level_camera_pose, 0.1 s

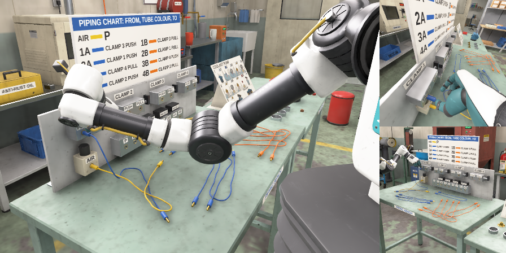R -276 326 787, -42 87 25, 52 1 86, 12, tips 15 28 124, 15 66 125, 6 43 74, -10 40 66, -21 40 59. Base. Camera 528, 0 38 92, 100 -1 0
R431582447458587525552501586012t500500500i500500500m500500500r500500500l500500500 B500500500

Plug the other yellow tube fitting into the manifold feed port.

R435580445451582529552501586012r500500499
